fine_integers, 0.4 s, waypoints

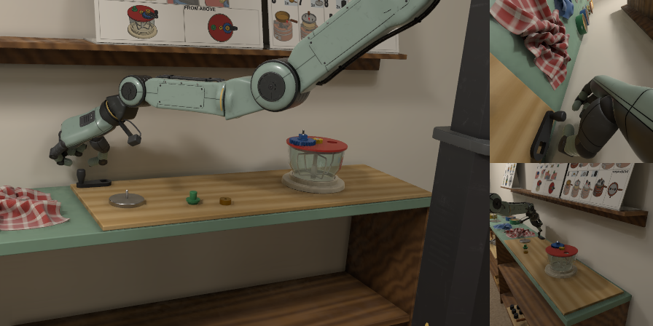R 706 496 884, 55 -10 -83, 18 98 0, 19, tips 22 30 129, 23 83 131, 8 52 89, -13 48 80. Camera -775 794 1303, 86 -43 -25, -43 -90 7
70608,49559,88446,2302,25362,-705,1901,2233,2959,12902,2255,8310,13089,817,5231,8942,-1340,4819,7977

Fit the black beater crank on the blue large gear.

70214,49254,85749,2307,25363,-697,1934,2226,2977,12901,2252,8275,13083,818,5231,8951,-1335,4797,7965
